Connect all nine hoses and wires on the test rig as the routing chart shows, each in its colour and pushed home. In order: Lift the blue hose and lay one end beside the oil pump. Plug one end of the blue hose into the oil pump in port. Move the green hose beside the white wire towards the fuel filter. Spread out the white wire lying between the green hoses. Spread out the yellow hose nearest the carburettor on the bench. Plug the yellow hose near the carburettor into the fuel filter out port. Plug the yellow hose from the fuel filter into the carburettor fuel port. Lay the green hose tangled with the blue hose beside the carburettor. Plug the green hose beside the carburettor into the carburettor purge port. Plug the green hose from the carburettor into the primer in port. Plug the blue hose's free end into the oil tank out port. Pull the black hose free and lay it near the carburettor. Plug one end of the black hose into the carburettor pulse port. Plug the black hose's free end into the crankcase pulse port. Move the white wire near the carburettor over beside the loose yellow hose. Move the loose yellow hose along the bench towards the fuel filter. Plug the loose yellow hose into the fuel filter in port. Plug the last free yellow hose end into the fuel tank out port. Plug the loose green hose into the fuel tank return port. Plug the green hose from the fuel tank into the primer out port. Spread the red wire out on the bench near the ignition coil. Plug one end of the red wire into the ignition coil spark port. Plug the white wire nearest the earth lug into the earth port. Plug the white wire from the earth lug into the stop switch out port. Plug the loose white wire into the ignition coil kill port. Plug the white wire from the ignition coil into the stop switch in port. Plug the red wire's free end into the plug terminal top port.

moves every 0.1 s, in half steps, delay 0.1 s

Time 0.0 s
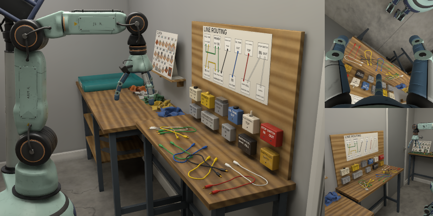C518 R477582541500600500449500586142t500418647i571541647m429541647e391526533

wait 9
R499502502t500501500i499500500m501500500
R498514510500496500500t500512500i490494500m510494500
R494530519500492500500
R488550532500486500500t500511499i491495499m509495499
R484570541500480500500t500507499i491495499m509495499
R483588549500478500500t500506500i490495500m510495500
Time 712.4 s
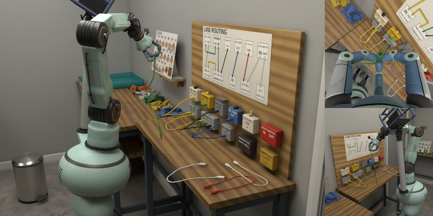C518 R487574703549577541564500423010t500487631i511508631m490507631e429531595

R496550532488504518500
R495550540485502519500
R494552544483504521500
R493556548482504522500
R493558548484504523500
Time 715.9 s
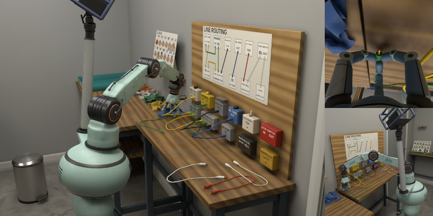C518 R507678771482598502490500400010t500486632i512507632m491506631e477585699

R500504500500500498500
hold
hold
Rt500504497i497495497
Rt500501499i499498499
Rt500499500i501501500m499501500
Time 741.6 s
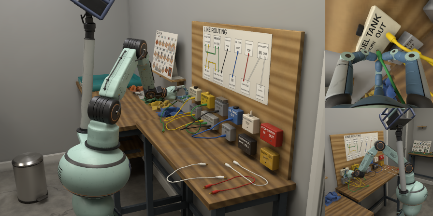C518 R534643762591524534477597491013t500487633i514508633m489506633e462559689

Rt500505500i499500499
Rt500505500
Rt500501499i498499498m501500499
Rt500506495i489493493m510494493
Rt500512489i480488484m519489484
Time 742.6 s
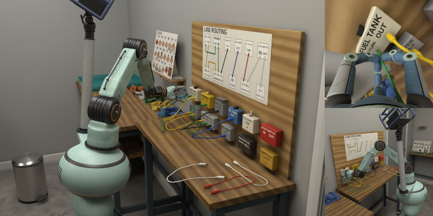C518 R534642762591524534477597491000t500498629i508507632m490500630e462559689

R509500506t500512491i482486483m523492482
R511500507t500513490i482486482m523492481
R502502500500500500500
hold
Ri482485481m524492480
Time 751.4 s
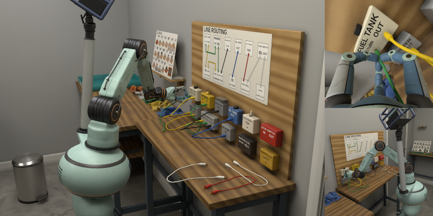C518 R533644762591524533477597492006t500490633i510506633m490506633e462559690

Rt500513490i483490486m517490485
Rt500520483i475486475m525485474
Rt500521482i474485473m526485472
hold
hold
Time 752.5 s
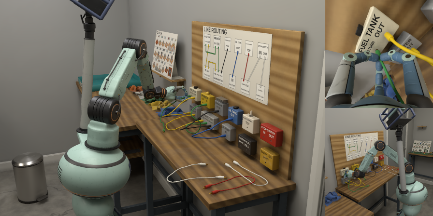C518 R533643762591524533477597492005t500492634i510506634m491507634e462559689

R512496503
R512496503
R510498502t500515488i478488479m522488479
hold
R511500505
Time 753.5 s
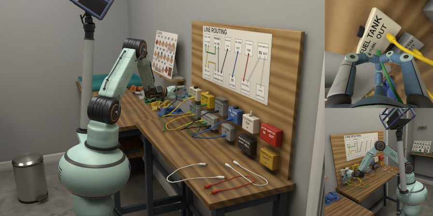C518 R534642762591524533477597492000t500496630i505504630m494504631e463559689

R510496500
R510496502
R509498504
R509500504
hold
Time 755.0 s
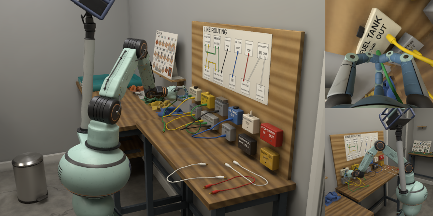C518 R534642762591524533477597491000t500496631i506504631m494504631e462559689

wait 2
Rt500513488i481488481m520488480
Rt500501496i493495492m508495491
R486494497500500502500t500487501i508504500m492504499
R471488493499500504500t500482503i514508502m486508501
R453484497498500508500t500482504i515510502m485510502
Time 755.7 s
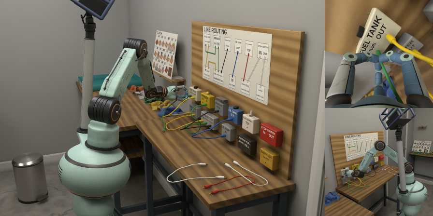C518 R534642762591525533477597491000t500492630i507503630m493503631e462558689

R445484505496500509500t500491501i513509502m490507502
R442482517495500513500t500498499i505503501m496503501
R439478522493502519500t500503499i498499500m502499500
R439468512492504523500
R443460499491506527500
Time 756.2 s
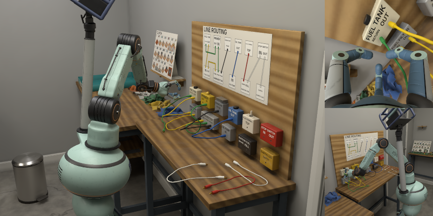C518 R519637764588535532467593488032t500477633i522512633m480512633e454552686

R448452487491508529500t500501500i498499500
R450450484491508529500
R461458484492508525500
R474470488494506517500
R487486495496502509500
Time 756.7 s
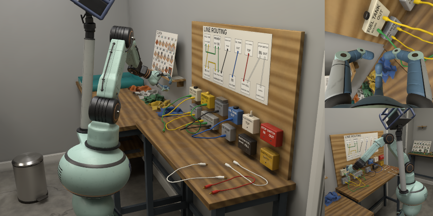C518 R506627762579556524446583485026t500479633i518511632m482510632e448542675

R496494499
hold
hold
hold
R503500497493490496500t500497500i503502500m497502500
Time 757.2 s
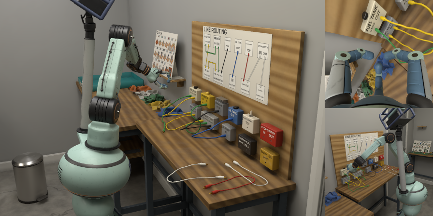C518 R503624760576561521441579483026t500479633i518510632m482510632e447541673

R502500490483478494500
R500500484470460487500t500497500
R496500481461446482500
R495502476454436479500
R496502474450430476500
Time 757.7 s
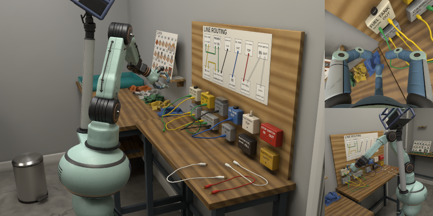C518 R503624758574560530457577452032t500476633i521512633m479512632e447538668

R496502474449428471500
R498504475450430469500
R496506474452432470500
R496508474452432468500
R496508474453432466500
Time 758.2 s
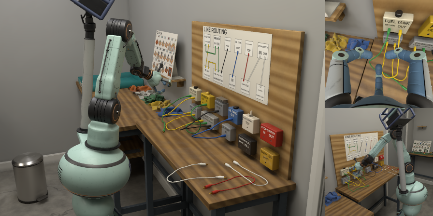C518 R501625751563560550529541414032t500476633i521512633m479512632e448533656

R496508474455432466500
R498506475455432464500
R498506475457432463500
R496506474459432463500
R495506476459432463500
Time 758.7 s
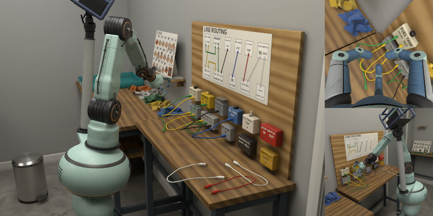C518 R500628744549564560583489445032t500476633i521512633m479512632e448530646

R495508476460430462500
R497506477462432462500
R498506481471446468500
R499504487479460476500
R498504489484468482500
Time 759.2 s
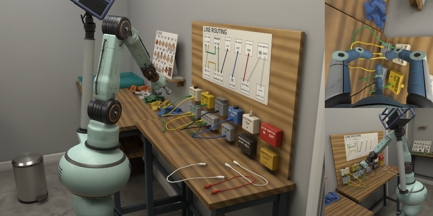C518 R499629738535570562587451507032t500476633i521512633m479512632e447529641

R498502489487476487500
R499502494492486492500
hold
hold
hold
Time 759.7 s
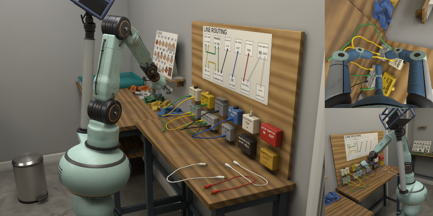C518 R498630737532572561580444524032t500476633i521512633m479512632e447529640

R499500498495492495500
R498500493488480489500
R499502487482464481500
R500504484476452474500
R498504481471440466500
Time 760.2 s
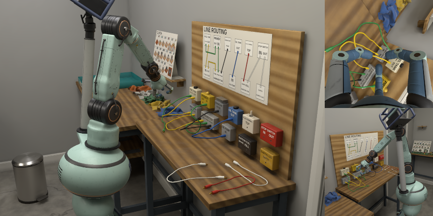C518 R498630735528575560566440545032t500476633i521512633m479512632e446528639

R497504479468432463500
R495506478466428463500
R497506479465426465500
R497506479467426467500
R497506479469426468500
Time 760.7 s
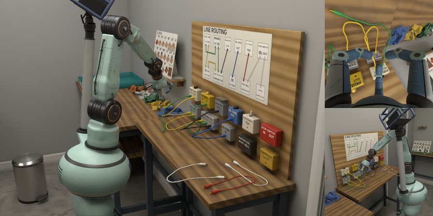C518 R496632729518585550501449586033t500476633i521512633m479512632e446528638

R497506479469422468500
R497508479466420469500
R497510479465420473500
R495518478464420477500
R494544480461420484500
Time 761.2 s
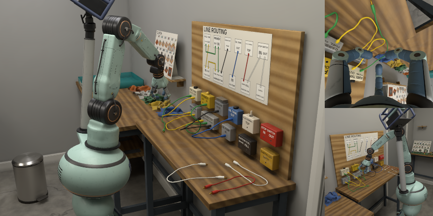C518 R495634722511594533429484568033t500476633i521512633m479512632e448529640

R496570483457422492500
R498588489461438501500
R499594494468458507500
R499574496478476505500
R497546497487486503500
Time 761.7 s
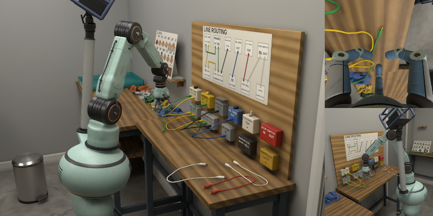C518 R494655718501600504402501520033t500476633i521512633m479512632e458536656

R496522499
hold
R500500500
hold
hold
R501512494500498502500
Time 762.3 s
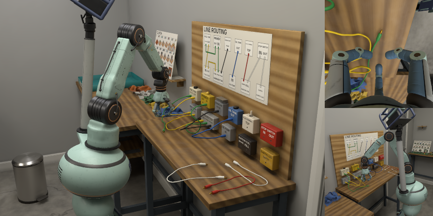C518 R494659718501600500401501516033t500476633i521512633m479512632e461539661

R503526488500496502500
R504542483500494500500
R505554481500492500500
R505560481500492500500
R506556485500492500500
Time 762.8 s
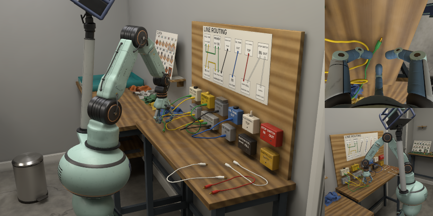C518 R494668714500600500401500512033t500476633i521512633m479512632e464541664

R503546488
R501534494
R500526498
R500520500
R500512500
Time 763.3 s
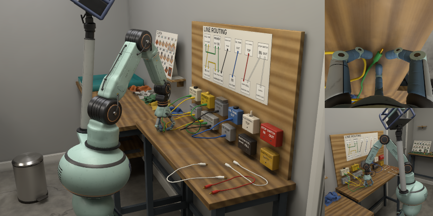C518 R495680712500600500400500508033t500476633i521512633m479512632e469546669

hold
hold
Rt500507500i495497500m505497500
Rt500504500i496498500m504498500
Rt500504498i496497498m504498498
Rt500503500i496498500m503498500
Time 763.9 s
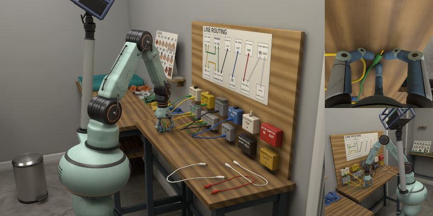C518 R495681712500600500400500508024t500480633i518510633m482510632e469547670

Rt500503500i496497500m504498500
Rt500503501m503498501
Rt500504500i496498500m504498500
Rt500499500i499499500m500499500
Rt500502498i495497497m504497497
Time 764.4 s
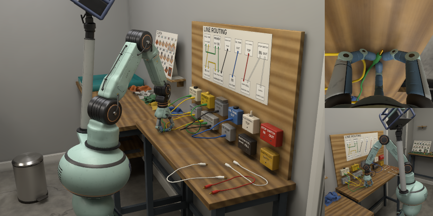C518 R495681712500600500400500508017t500484633i514508633m486508633e469547670

Rt500506495i491494493m508495493
Rt500508494i489493491m511494492
Ri492494494m509494494
Rt500506498i497496498m505495497
Rm503495498
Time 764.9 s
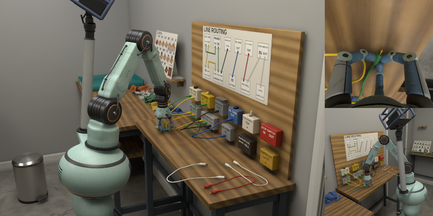C518 R495681712500600500400500508010t500485630i508507630m490508630e469547670

Ri499495498m503494497
R500498500500498500500
R495492497500494500500
R490484491500490500500
R482482481500484500500
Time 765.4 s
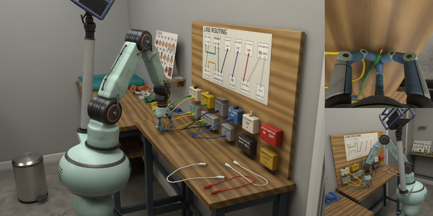C518 R495680711500600500400500505011t500484632i509507631m490508631e469546669

R475486475500478500500i499495498m502493497
R470492470500472500500
R469496468500470502500
R472504473500474502500
R477510478500478500500
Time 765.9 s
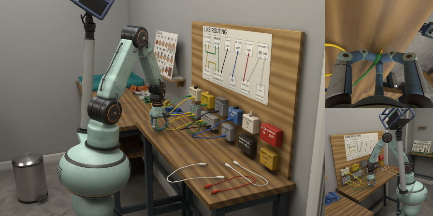C518 R487677704499600500402499482011t500484632i509507631m489508631e465541664

R485516486500486500500t500507496i500494498
R493518494
hold
hold
R500500500
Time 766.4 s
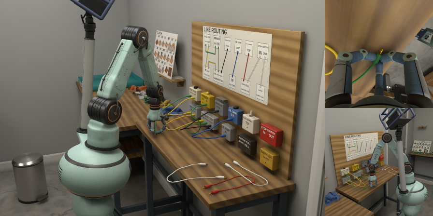C518 R485680702499600500403499474011t500484632i509507631m489507631e465542665

Rt500508495i499493497m503493496
hold
Rt500507496i498496497m504495497
Rt500503499i500497499m501497499
Rt500499500i501500500m499500500
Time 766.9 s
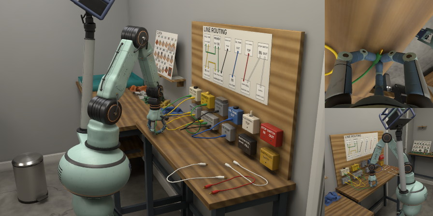C518 R485681702499600500403499474010t500484632i509507631m490507631e465542665

Rt500497500i503501500m497501500
Rt500496500i504502500m496502500
Rt500491500i511505500m491505500
Rt500491500i513505501m492504501
Rt500494500i510504501
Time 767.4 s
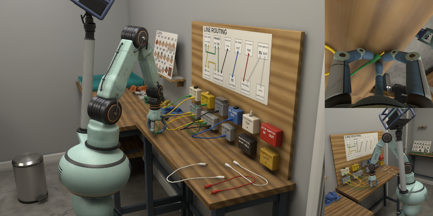C518 R485681702499600500403499474025t500477632i515510632m484510631e465542665

Rt500501500i504501501
hold
Ri499499500
hold
hold
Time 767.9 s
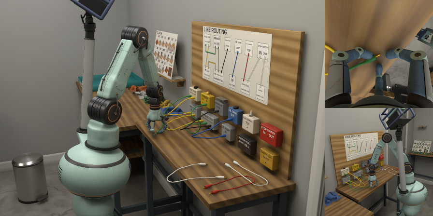C518 R485680702499600500403499474033t500476632i522512633m480512632e465542665

R500490500
R500474500
R500460500
R500454500
R500466500
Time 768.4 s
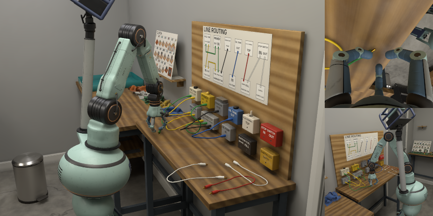C518 R485674702500600500403500474032t500476632i521512632m480512632e462539661

R500486500
hold
hold
hold
R500496500i499500500
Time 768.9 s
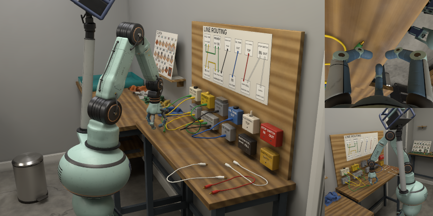C518 R485671702499600500403499474032t500476632i521512632m480512632e460537658

R501480502498502500500t500501500m501499500
R503458505494506501500t500503499i495497498m505497498
R503428505489512502500t500501500i499499500m501499500
R506402508485518501500t500504498i495497497m505497497
R509384513479528501500t500501500i499500500m501500500
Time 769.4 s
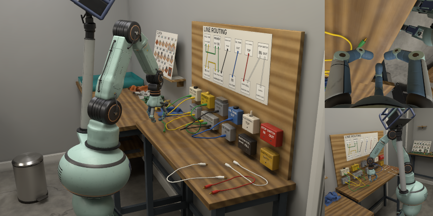C518 R485659702499600495402498481027t500478632i519510632m482510631e457535654

R514380518475542500500t500503499i495497498m505497498
R519406525472556495500t500499501i500500501m500500501
R522442530471566491500t500503499i496497499m504498499
R525474533472570487500t500500501i502501502m497502502
R525492533474572481500t500500501
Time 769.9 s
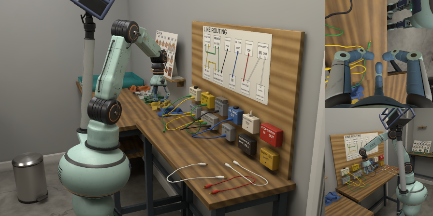C518 R490635708496596474404503529019t500481631i515508631m486508630e455534655

R525500533473572477500i503502502
R525502533473568475500m498501501
R525504531476566474500
R525504531474566471500
R528510529473564469500
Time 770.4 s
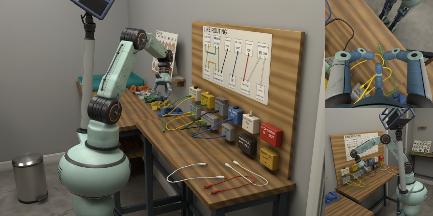C518 R496634715493590456439531573024t500480633i517510633m482510632e463545671

R526524529474562465500
R524562526474558465500
R523596522475548467500
R516612518481534477500
R507604514489520485500
